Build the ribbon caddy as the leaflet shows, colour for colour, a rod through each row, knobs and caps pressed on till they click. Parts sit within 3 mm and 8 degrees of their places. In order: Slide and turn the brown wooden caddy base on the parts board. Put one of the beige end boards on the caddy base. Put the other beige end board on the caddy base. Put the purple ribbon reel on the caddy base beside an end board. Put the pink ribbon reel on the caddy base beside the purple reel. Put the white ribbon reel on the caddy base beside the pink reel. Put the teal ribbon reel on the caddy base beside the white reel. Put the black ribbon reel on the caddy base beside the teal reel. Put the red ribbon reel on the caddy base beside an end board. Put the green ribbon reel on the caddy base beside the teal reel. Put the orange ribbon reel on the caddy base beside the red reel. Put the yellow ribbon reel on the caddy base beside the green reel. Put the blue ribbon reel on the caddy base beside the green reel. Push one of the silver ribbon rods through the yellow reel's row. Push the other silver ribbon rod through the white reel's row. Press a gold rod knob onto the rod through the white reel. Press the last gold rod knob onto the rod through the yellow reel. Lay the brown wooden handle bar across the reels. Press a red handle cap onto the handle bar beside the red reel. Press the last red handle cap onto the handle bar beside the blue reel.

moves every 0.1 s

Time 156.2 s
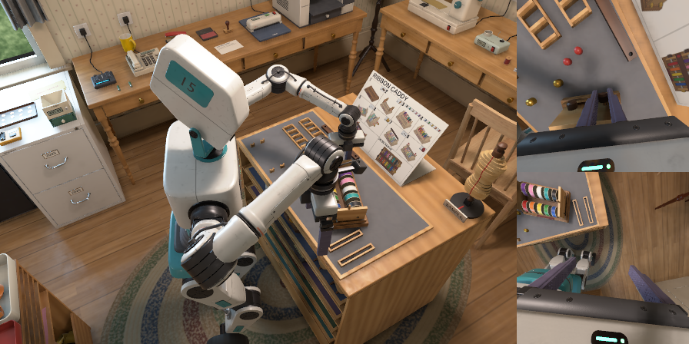C549 R527707376500600500512500401128e470663332 L569795506500600500600500508023e506711544

hold
L501501500499499500500
L501501500498499500500
L500500500499500500500
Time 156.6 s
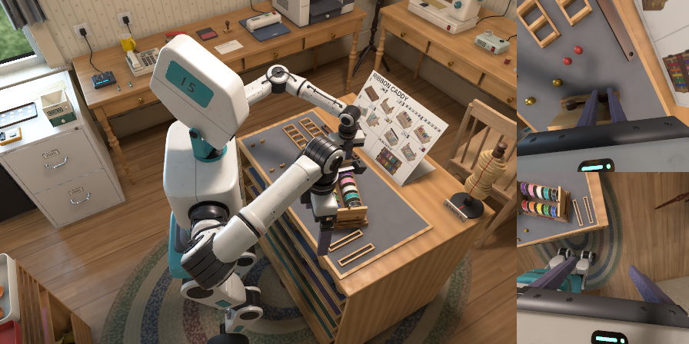C549 R527707376500600500512500401128e470663332 L569795506500600499600500509023e506711544

L500499500501501500500
L500500499501500500500
L500500499500499500500
hold
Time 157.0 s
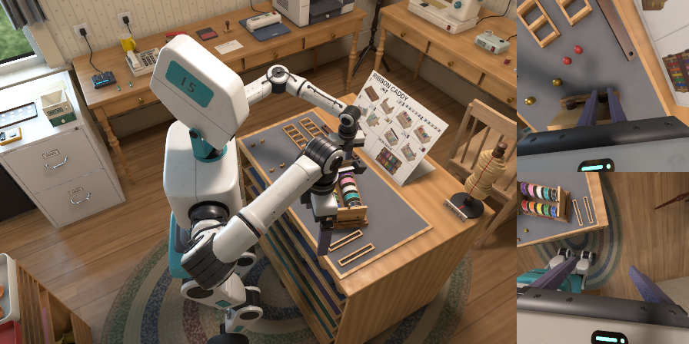C549 R527707376500600500512500401128e470663332 L569795506500600500600500509023e506711543

L500500499499501500500
hold
L500500500500500500500
hold
hold
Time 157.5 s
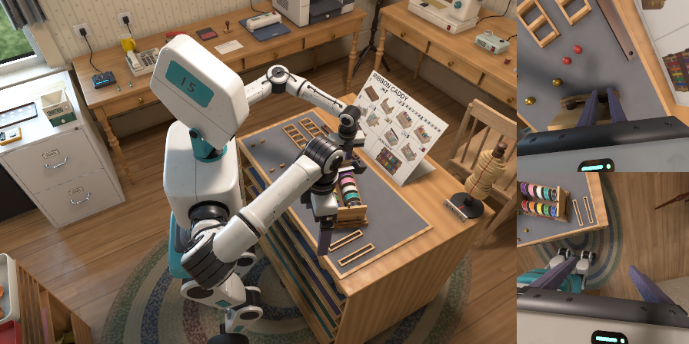C549 R527707376500600500512500401128e470663332 L569795506500600500600500508023e506711543

hold
L500500497
L500500495
L501500495
L501500496500500500518
